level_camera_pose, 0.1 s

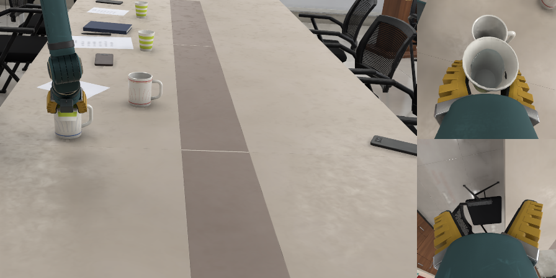R -674 336 1030, 0 100 0, 100 0 8, 87. L -339 566 1442, -14 75 64, 98 0 21, 52. Camera 689, 3 40 92, 100 -7 0
R332584507500600500600500508087 L415641610486575564598500521052

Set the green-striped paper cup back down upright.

L415641611487579560598500521048
